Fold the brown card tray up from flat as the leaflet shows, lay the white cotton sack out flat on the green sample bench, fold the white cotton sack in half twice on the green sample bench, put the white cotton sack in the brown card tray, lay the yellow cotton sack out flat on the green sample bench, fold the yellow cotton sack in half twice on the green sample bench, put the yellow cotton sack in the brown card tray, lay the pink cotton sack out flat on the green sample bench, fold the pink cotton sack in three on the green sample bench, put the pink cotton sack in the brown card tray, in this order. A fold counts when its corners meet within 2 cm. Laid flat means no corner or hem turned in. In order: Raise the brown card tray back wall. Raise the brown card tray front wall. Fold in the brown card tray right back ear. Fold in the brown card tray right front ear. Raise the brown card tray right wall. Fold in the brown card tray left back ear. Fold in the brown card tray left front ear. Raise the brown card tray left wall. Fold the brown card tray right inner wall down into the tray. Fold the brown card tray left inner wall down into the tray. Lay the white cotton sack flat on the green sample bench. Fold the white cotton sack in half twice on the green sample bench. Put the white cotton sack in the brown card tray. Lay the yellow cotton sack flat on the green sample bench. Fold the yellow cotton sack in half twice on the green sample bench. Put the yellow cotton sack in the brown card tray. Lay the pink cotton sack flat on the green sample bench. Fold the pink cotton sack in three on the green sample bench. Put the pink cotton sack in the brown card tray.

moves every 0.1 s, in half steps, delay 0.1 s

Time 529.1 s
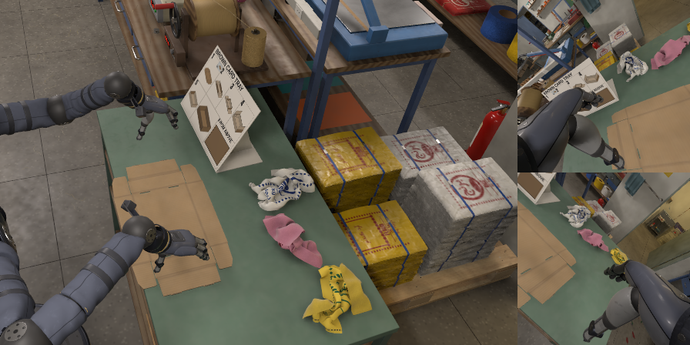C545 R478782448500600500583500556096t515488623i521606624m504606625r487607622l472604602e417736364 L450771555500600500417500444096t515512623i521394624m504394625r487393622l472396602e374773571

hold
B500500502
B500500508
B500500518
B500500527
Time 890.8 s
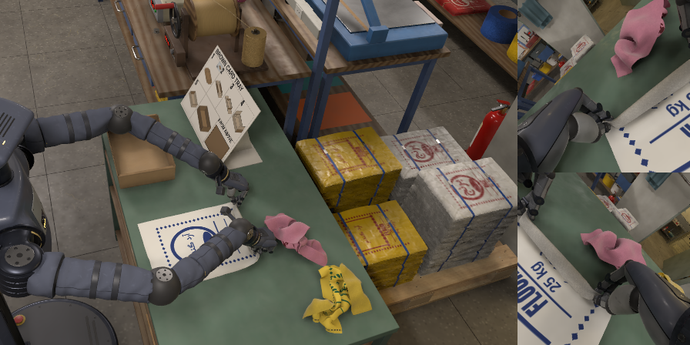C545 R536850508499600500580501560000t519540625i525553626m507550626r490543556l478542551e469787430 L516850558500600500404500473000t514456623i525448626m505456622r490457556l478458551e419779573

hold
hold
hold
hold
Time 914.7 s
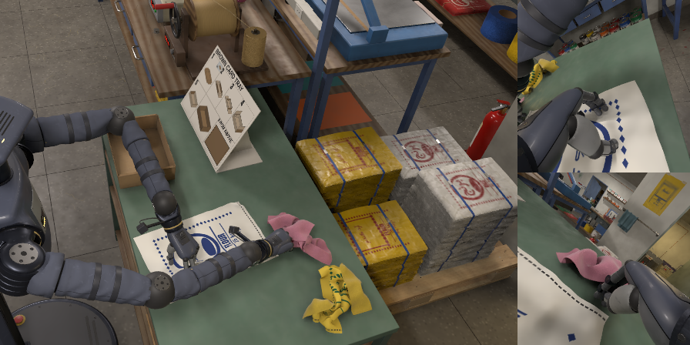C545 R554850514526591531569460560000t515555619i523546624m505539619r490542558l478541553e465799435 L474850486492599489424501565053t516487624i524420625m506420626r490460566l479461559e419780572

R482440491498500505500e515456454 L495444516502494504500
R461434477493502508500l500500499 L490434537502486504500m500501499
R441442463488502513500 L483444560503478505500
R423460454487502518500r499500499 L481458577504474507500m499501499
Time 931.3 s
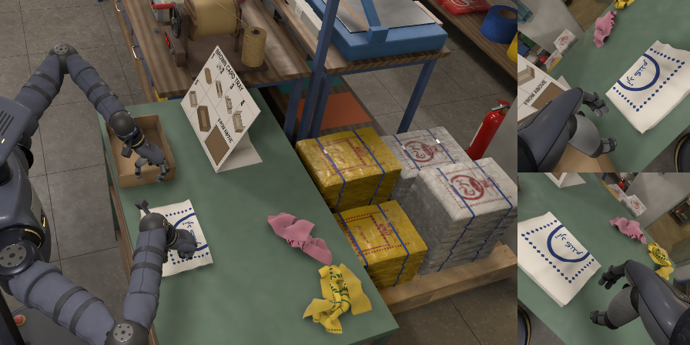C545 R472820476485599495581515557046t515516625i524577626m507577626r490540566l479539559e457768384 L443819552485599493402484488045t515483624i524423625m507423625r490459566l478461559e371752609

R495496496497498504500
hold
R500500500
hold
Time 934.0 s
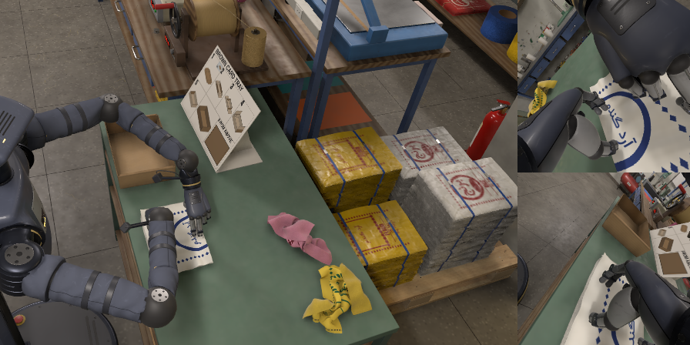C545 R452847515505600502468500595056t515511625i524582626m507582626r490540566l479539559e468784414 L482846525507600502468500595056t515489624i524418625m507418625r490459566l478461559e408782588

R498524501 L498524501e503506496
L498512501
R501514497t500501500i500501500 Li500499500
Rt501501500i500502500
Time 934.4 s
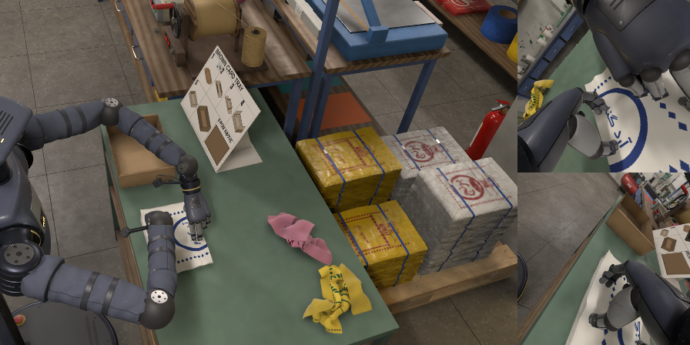C545 R451850515505600503468499595056t514510625i524581626m507582626r490540566l479539559e468787414 L482851525508600502468501595055t515489624i524419625m507418625r490459566l478461559e408784587

Rt501502499 Li500499500
hold
R504510498 L501508502
Rt501502500 Li500498501
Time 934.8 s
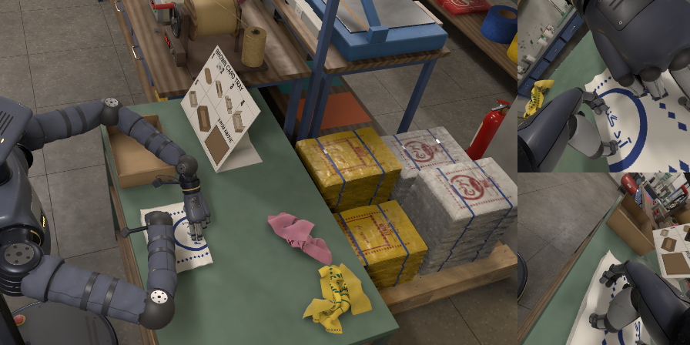C545 R451851515505600503468499595056t515511624i523581625m507582626r490540566l479539559e468787414 L482851525508600502468501595056t515489624i523419625m507418625r490459566l478461559e408784587

R502510499t501502500i500502500
hold
Ri500503500
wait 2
Rt500506501i500496501m500495500 Lt500495500i500504500m500505500
Li500505500
R502508499i500495500m500495499 L501508502t500495500m500505500
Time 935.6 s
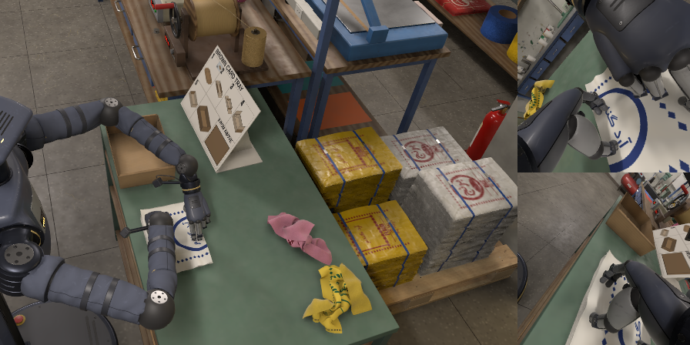C545 R451851515505600503468499595055t515512624i523582625m507581626r490540566l479539559e468787414 L482851525508600501468501595054t515488624i523419626m507419625r490459566l478461559e408784587

Rt501504500m500494500 Lt500496500i500505500m500505500
Rt501504500i500495500 Lt500496500i500505500m500505500
Ri500495500m500495500 Lt500496500i500505500m500505500
Rt501505500m500495500 L499506503t500496500i500506500m500505500
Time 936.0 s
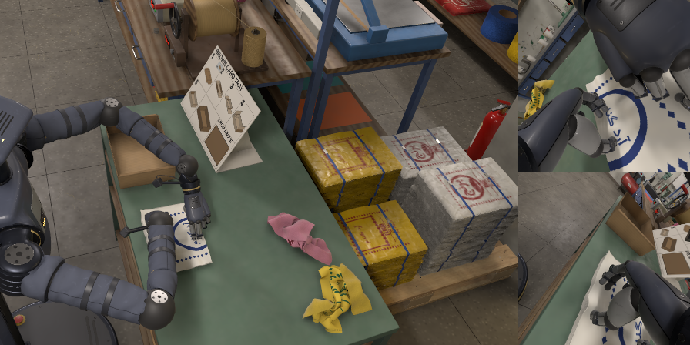C545 R451850515505600502468499595046t514515625i523578625m506574625r490540566l479539559e468787414 L482851525508600501468501595044t515483624i523422626m507426625r490459566l478461559e408784587

Rt500505500i500495500m500495500 L499508503t500496500m500505500
Rt500505500i500495500m500495500 Lt500496500i500506500m500505500
Rt500506500i500495500m500495500 Lt500496500i500506500m500505500
Rt501506500i500495500m500495500 Lt500496500i500506500m500505500
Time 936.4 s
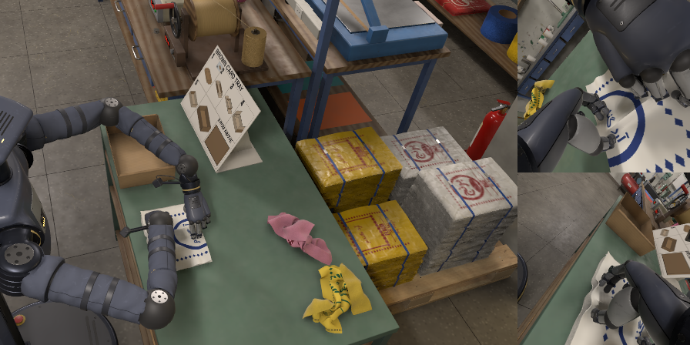C545 R451850515505600502468499595037t514519625i523574625m506568625r490540566l479539559e468787414 L482850525508600501468501595034t515478624i523427626m506432625r490459566l478461559e408784587

Rt501506500i500495500m500495500 Lt500496500i500506500m500505500
Rt501506500i500495500m500495500 Lt500496500i500506500m500505500
R501508497t501507500i500495500m500495500 L499506503t500495500i500506500m500505500
Rt501507500i500495500m500495500 Lt500495500i500506500m500505500
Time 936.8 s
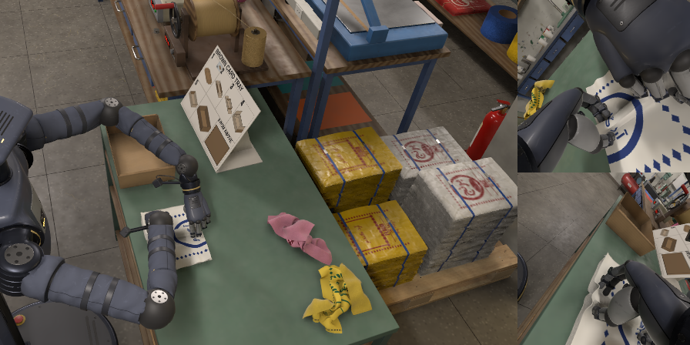C545 R451850515505600502468499595026t514524625i523568625m506561625r490540566l479539559e468787414 L482850525508600502468501595023t515474624i523433626m506438625r490459566l478461559e408784587

Rt501507500i501495500m500494500 L500508504t500495500i500506500m500505500
Rt501507500i500495500m500494500 Lt500495500i500506500m500506500
Rt500507499i500495500m500494500 L499508503t500494500i500506500m500506500
Rt501508499i500495500m500494499 Lt500494499i500506499m500507499
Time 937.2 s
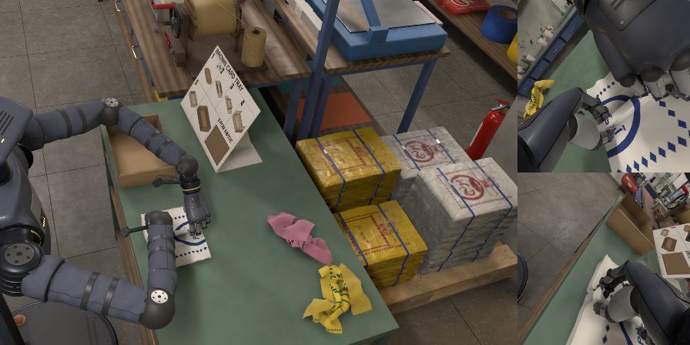C545 R451850515505600502468500595013t514530625i524562625m507555626r490540566l479539559e468787414 L482850525508600502468501595012t515469625i523441626m507444626r490459566l478461559e408784587

Rt501508499i500494500m500493499 Lt500492500i500506500m500508499
Rt501503500i500494500 Lt500496499i500506500m499503499
R503510496t501507498i500497499m499495498 L499508503t501492498i500502499m499504498
Rt501513497i499495498m499493497r500500498l500500499 Lt502486497i499506498m499508497r500500499
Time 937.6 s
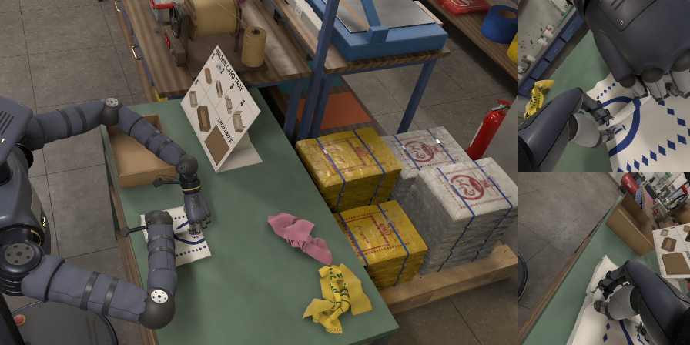C545 R451850515505600503468499595008t514533625i524559626m507552627r490540566l479539559e468787414 L482850525508600502468501595009t514470626i524445626m507447627r490459566l478461559e408784587

Rt502518495i498493497m498490495r500500497l501500497 Lt502481495i498507497m499511496r500500497l501500497
Rt503524491i498490496m498487493 Lt503475492i497510496m499513494
R502508499t503527490i498489496m498486492r500500497l501501497 L499506503t503471489i497512495m498514493r500500497
R502504499t503526490m499486492r500500497 L502502504r500500497l501499498
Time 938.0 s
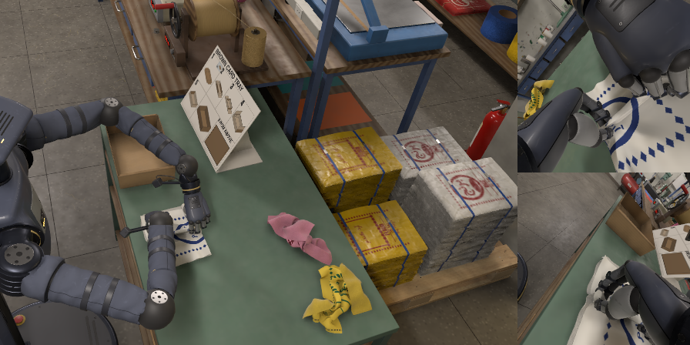C545 R451850515505600502468499595004t515535625i523555625m506551627r490540564l479539557e468787414 L482850525508600502468501595003t514467625i524448626m507450626r490459564l479461558e408784587

R499496498l500500498 L501494502i498511495l501499498
R499474498r500500497l500500498 L501472502m497513493r500500497l500500498
R500450500l500500498 L503448501l500500498
R498446501r500501497l500501498 L501444502r500499497l500500498
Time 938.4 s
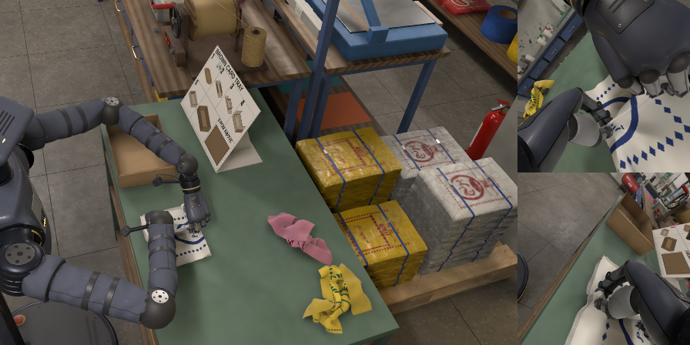C545 R452848515505600502468500595001t515536625i523554625m507551627r490540560l479539554e468786414 L482848525508600502468500595000t514465625i524450625m507450626r490460560l479460554e408783588

R497456499l500501498 L500454500l500499498
R499476498r500501498 L501474502r500499498
R500492500r500501499l500501499 Lr500499498l500499499
Ll500499499
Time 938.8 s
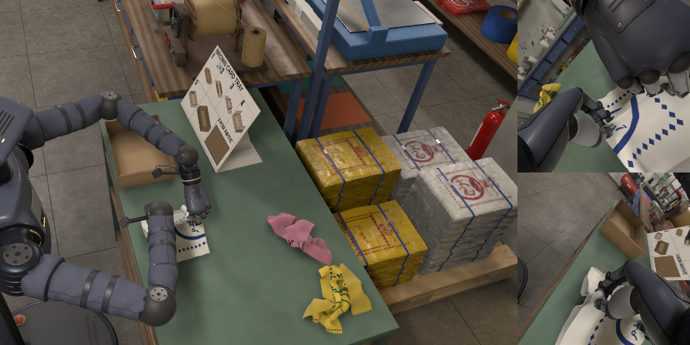C545 R452839515505600502468500595001t515536625i523554625m507551627r490541557l478541552e468781413 L482839525508600502468500595000t514465625i524450625m506450626r490459557l479459552e407778589

Rr499501499l500501499 L501496502r499499499
R497498499r499501499 L499494503r499499499
R492486497500490500500r500501499 L491482509502492499500
R487470496500478500500 L479466520502480499500e476460528
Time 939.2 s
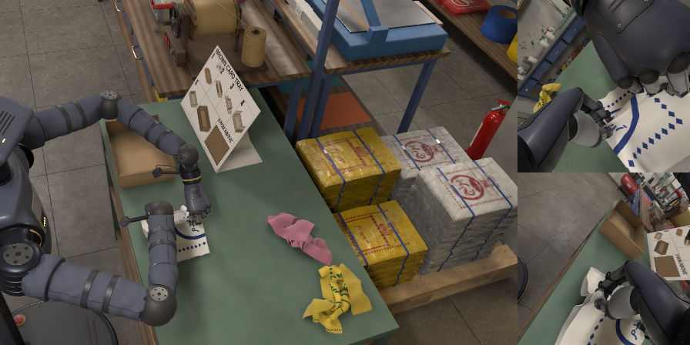C545 R452839515505600502468500595001t515536625i523554625m507551627r490542556l478542551e468781414 L482839525508600502468500595000t514465625i524450625m506450626r490458556l478458551e407778589

R479448495498466501500 L463446532502466499500e453438544
R472432494498456501500 L451428541501454502500e440426549
R473426491498450501500 L448422542501450502500e434420543
R482428487498450501500 L450424539500448500500
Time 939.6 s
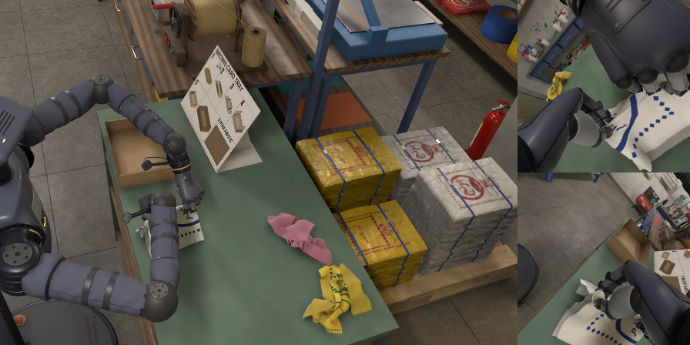C545 R448828514504600502446500584001t516536625i523554625m507551627r490543556l478542551e469777415 L475828531507600505447499585000t514465625i524449625m506450626r490457556l478458551e398766597

R498436483499454503500 L463432528502452499500
R511448478499458503500e502482513 L479444515502458499500
R533478468498472501500 L512474494500470500500
R554508457498488501500 L545506473501486502500
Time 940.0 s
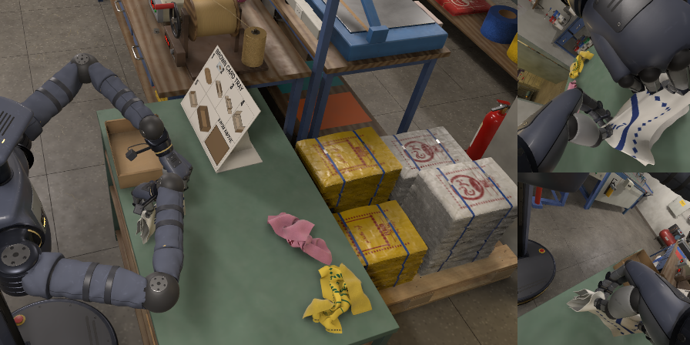C545 R446814511503600504420500560001t516536625i523553625m507551627r490543556l478542551e470774419 L466814537505600508421499562000t514465625i525449625m506450626r490457556l478458551e388753602

R568528449 L565526460
R575536448 L574532456
R573538449 L575534457
R569540451499502498500e492512466 L569536460501498497500e563520443
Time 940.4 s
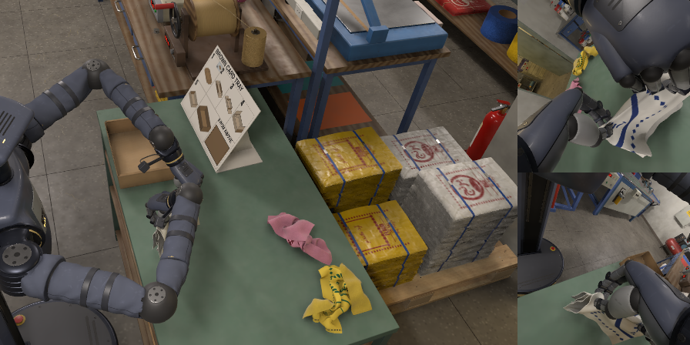C545 R460818501502600504417499556001t516536625i523553625m507551627r490543556l478542551e469777412 L478818528503600508418498557000t514464625i525448625m506450626r490457556l478458551e400754593

R568546452e492512471 L566544462e557526444
R565552451e493518477 L566550462e554536443
R563558452e494522483 L564554463e550542443
R560560456e495522489 L561554466e544544442
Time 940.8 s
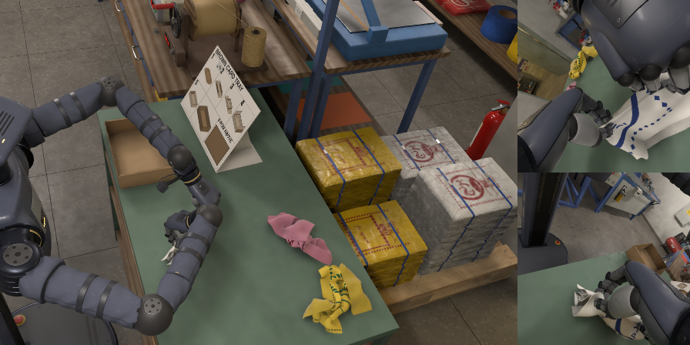C545 R472825493502600504417499556001t516536625i523553625m507551627r490543556l478542551e467780406 L491826520504600508417498556000t514464625i525448625m506450626r490457556l478458551e413760581

R552558462e496520493 L553552471e538544447
R544556467 L543552478e529540451
R538552469 L537550481
R535552471 L534548483
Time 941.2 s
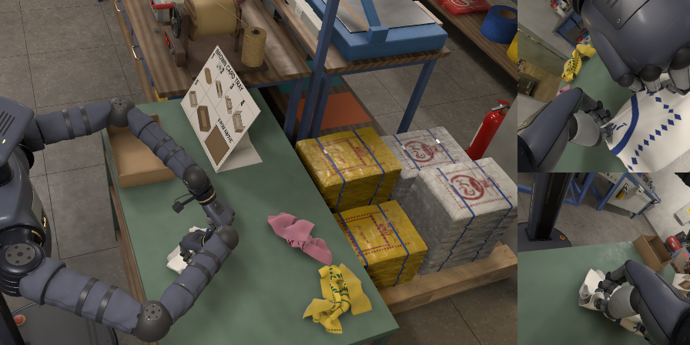C545 R485838484502600505417499556001t516536625i523553625m507551627r490543556l478542551e466785405 L504839511504600508418498556000t514464625i525448625m506450626r490457556l478458551e421769569

R528546477 L529540487
R520536481 L523530493
R512520487 L513516500
hold
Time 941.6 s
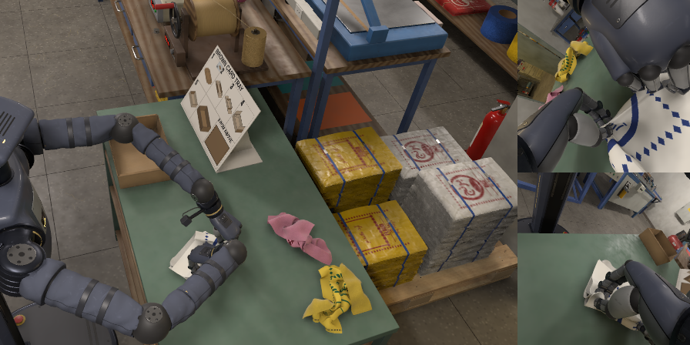C545 R491847480502600505417499556001t516536625i523553625m507551627r490543556l478542551e466788406 L510847507504600508417499556000t514464625i525448625m506450626r490457556l478458551e425777560

hold
hold
R502500499500500500500 L500500500500500500500
L500500500
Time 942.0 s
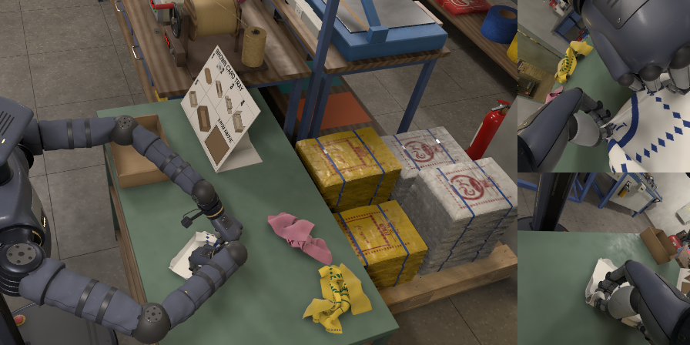C545 R491847479502600504417499556001t516536625i523553625m507551627r490543556l478542551e466789406 L510848507504600508417499556000t515464625i525448625m506450626r490457556l478458551e425778560

hold
hold
hold
R500500500500500500500 L500500500
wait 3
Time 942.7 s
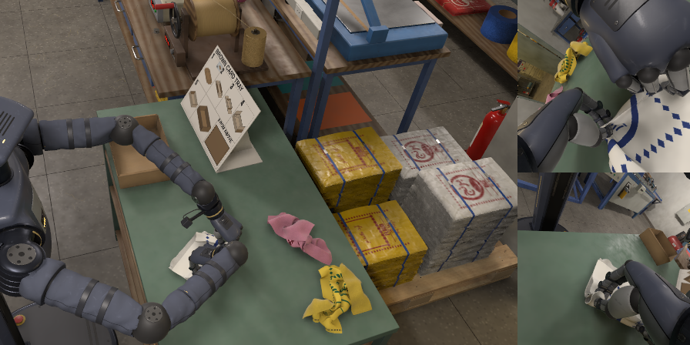C545 R492847480502600505417499555001t516536625i523553625m507551627r490543556l478542551e466789406 L510848506504600508417499556000t514464625i525448625m506450626r490457556l478458551e425777560

hold
Rt501519492i499496498m498491494r500500501l500500501 Lt503480492i497506497m500508494r500500501l500500501
Rt500502497i500509500m499508498r500500503l500499503 Lt501498497i500492500m501492498r500501504l501502503
Rt499485500i500520501m499518499r500498508l501497506 Lt501515500i500482501m500478500r500502508l501502507
Rt499479500i500521501m500523499r500499506l501498504 Lt500520501i500482500m499480500r500501505l501502507
Rt499480501i500515500m500520500r500499503l500499503 Lt500520501i499482500m499480500
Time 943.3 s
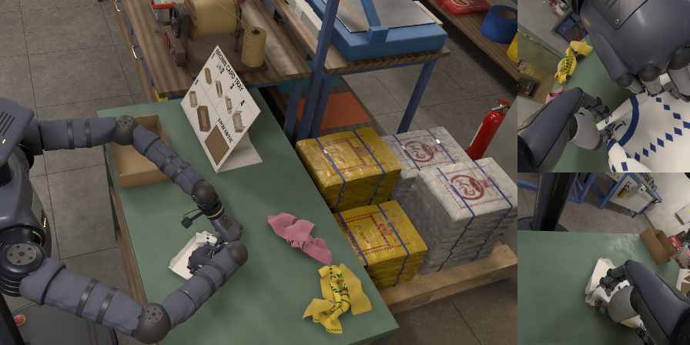C545 R492847479502600505417499555020t515530624i524567625m506563625r490541561l478540555e466789406 L510848507504600508417499556020t515470624i525436626m507436626r490459562l479460556e425778560

Rt500491500i500506500m500510500r500500502l500500502 Lt500509500m500491500r500500502
Li499495500m500496500l500500501
Rr500500502l501500502 Li500499500r500500502
Rr500500502 Lt500499500r500500502
Rl500500502
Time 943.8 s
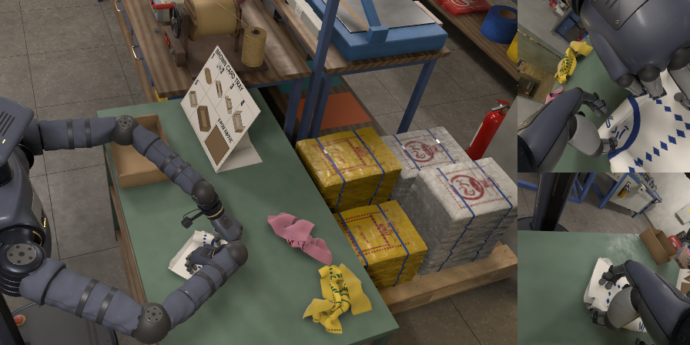C545 R492847479502600505417499555046t515517624i524577625m506577625r490541565l479539558e466789406 L510848506504600508417499556046t515484624i524423626m506423626r490459565l478461559e425778560

Rr500499501 Lr500501501
Rl500500501
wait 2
R499486498497502499500 L502486504
R500468496 L502466508
R498454492498512501500 L495450512500498500500
